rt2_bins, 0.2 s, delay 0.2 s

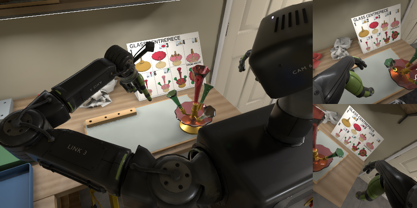R 409 -324 247, 0 0 -100, 100 8 0, 66, tips 15 6 125, 24 87 126, 7 87 125, -10 40 66, -21 39 59. L 465 118 231, -21 -41 -89, -98 3 22, 66, tips 15 -6 124, 24 -87 126, 7 -88 125, -10 -41 65, -22 -39 60. Base. Camera -135 324 700, 71 -30 -63, -39 -92 0

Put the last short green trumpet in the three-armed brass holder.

0 128 128 128 128 128 128 82 128 128 128 128 128 128 128 128 128 128 128 128 128 128 128 128 128 128 128 128 128 79 128 128 128 128 128 128 128 128 128 128 128 129 128 128 128 128 128 128
